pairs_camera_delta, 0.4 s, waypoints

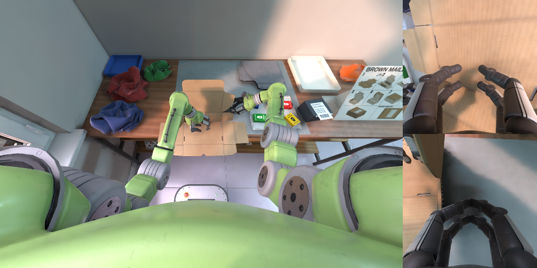R 185 -157 850, -72 19 66, 8 -93 35, 0, tips 18 -5 145, 18 4 146, -18 5 146, -18 -4 145. L 10 -41 797, 42 39 82, -91 19 37, 30, tips 18 23 147, 18 -23 147, -18 -23 147, -18 23 147. Base. Head 0 64. Camera 731, 0 -44 -90

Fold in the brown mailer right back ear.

R: position x=+0 y=+0 z=+0 thumb thumb_x=+0 thumb_y=+32 thumb_z=-23 index index_x=+0 index_y=-43 index_z=-38 middle middle_x=+0 middle_y=-44 middle_z=-37 ring ring_x=+0 ring_y=+43 ring_z=-38 | L: position x=-1 y=+3 z=+5 grip=-1 thumb thumb_x=+0 thumb_y=+0 thumb_z=+0 index index_x=+0 index_y=+0 index_z=+0 middle middle_x=+0 middle_y=+0 middle_z=+0 ring ring_x=+0 ring_y=+0 ring_z=+0
